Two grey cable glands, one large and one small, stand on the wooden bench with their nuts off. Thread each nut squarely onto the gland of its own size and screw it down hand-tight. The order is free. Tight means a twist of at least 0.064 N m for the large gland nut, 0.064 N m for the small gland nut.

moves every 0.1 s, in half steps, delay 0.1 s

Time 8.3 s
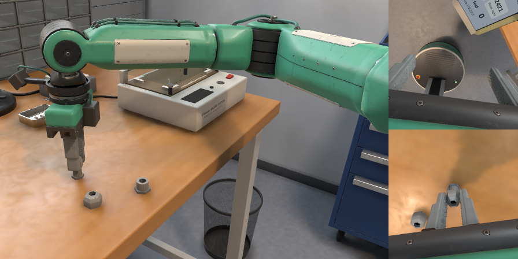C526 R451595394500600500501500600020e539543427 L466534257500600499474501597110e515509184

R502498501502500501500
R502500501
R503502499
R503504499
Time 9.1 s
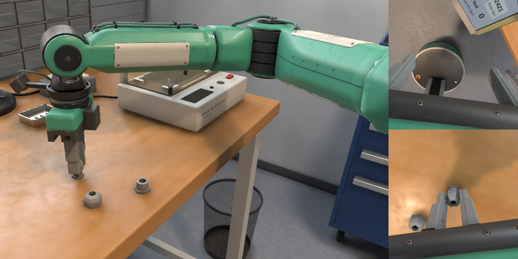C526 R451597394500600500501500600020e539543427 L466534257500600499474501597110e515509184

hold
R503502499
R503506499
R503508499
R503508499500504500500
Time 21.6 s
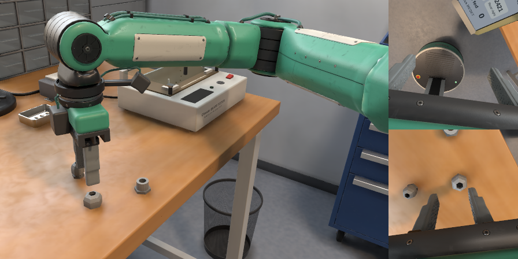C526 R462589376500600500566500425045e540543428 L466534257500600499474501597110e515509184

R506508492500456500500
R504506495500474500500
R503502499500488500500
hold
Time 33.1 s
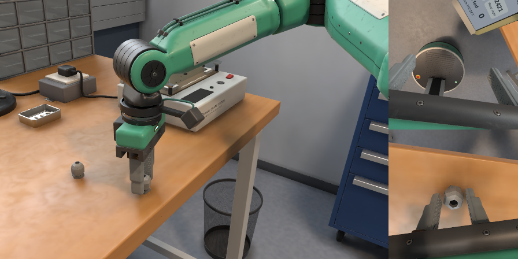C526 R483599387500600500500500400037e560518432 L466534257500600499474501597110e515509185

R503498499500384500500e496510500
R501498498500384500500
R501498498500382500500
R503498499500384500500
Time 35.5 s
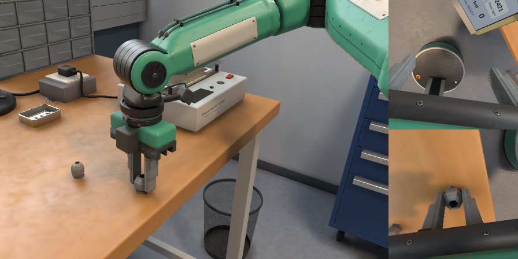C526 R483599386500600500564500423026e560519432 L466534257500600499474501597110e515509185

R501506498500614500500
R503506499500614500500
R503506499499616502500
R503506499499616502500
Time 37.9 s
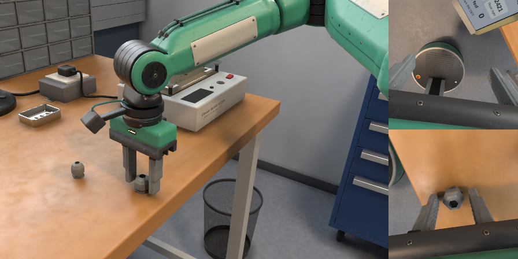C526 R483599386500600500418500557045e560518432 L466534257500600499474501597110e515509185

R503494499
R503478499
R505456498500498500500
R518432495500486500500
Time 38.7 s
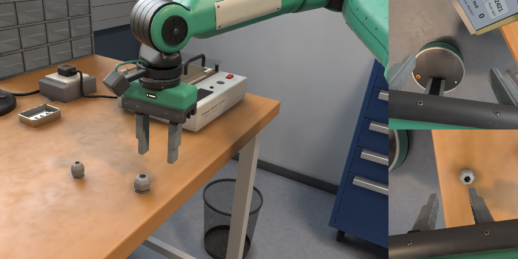C526 R494580384499600500406499535045e573508431 L466534257500600499474501597110e515509184

R564466485499472497500e552470493
R549476489499480497500e537482495
R532484492500488500500
R518492495500494500500
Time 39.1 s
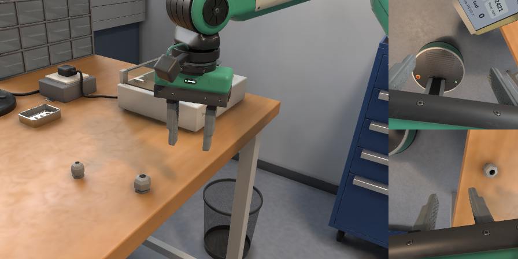C526 R504574382500600500402499519045e583503429 L466534257500600499474501597110e515509185

hold
hold
hold
hold
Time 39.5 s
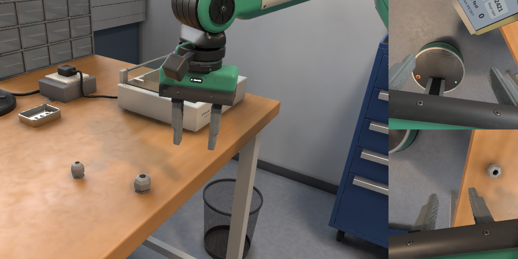C526 R505574382500600500402500518045e584503429 L466534257500600499474501597110e515509185

hold
hold
hold
hold
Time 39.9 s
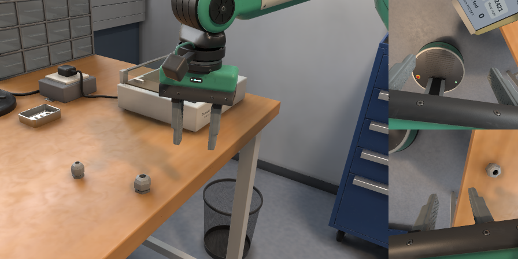C526 R505574382500600500402500518045e583503429 L466534257500600499474501597110e515509185

hold
hold
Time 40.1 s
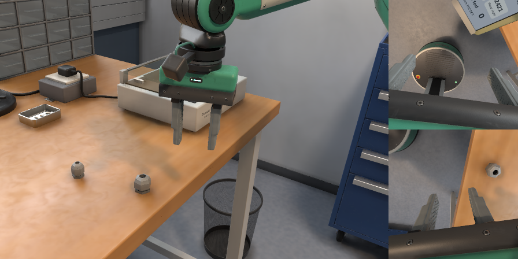C526 R505574382500600500402500518045e583503429 L466534257500600499474501597110e515509185

hold
hold
hold
hold
hold
hold
hold
hold
hold
hold
hold
hold
hold
hold
hold
hold
hold
hold
hold
hold
hold
hold
hold
hold
hold
hold
hold
hold
hold
hold
hold
hold
R503498499
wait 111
done
